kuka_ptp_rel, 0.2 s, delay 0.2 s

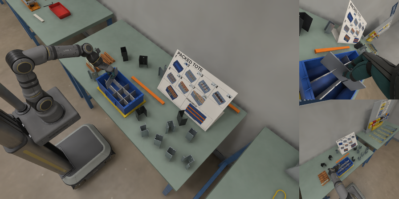R joints -11 3 -11 114 -47 54 92, 459 -103 140, 3 -6 -100, 40 -92 7, 0, tips 13 33 104, 18 43 106, 4 44 104. Torso joints 505. Base. Camera 135 -785 1031, 36 38 -85, 73 -68 0

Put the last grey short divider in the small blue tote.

PTP_REL {A1 -0.31, A2 1.33, A3 0.10, A4 -1.08, A5 0.35, A6 1.94, A7 2.43}
